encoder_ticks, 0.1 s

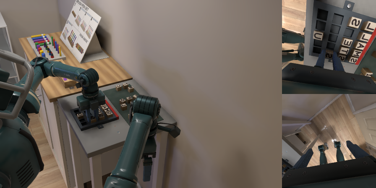R joints 101 18 -72 80 -83 113 -115, 478 -65 169, 0 0 -100, 0 -100 0, 110. L joints 56 84 -46 130 -86 100 -23, 320 338 29, 1 0 -100, 93 36 1, 23. Torso joints 300. Base. Camera 359 -667 837, 14 82 -56, 99 -14 3
3192,2252,1234,2959,1102,3333,742,110,2688,3001,1526,3532,1069,3185,1785,23,300,0,0,2048

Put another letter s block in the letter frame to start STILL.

3192,2251,1234,2959,1101,3333,742,110,2689,2995,1525,3530,1066,3192,1788,38,300,0,0,2048
